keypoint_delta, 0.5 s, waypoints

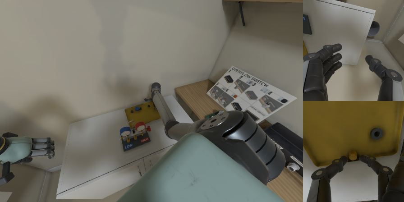R 36 719 617, 0 100 0, -29 0 96, 25, tips 0 -22 145, 23 102 130, 0 20 146, -23 102 129. L -448 440 126, -9 98 17, -88 0 -48, 52, tips 0 36 145, 23 -34 147, 0 -34 147, -23 -34 147. Base. Head -40 46. Camera 758, 0 72 70, 100 0 0

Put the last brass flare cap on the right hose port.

R501515499499499505501499497t500500500i500499500m500500500r500500500 L500500500496500497504500502t500500500i500500500m500500500r500500500 B500500500 E501500
